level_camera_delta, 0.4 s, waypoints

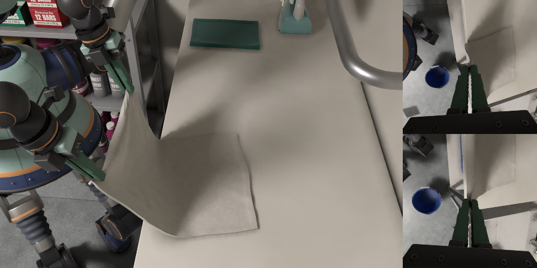R -199 578 417, 36 92 13, 92 -33 -19, 4. L -175 582 673, 30 95 -2, 95 -30 -7, 4. Camera 1692, 0 74 67, 100 0 0

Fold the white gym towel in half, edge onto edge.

R520505500496495495496 L516504502500499506496
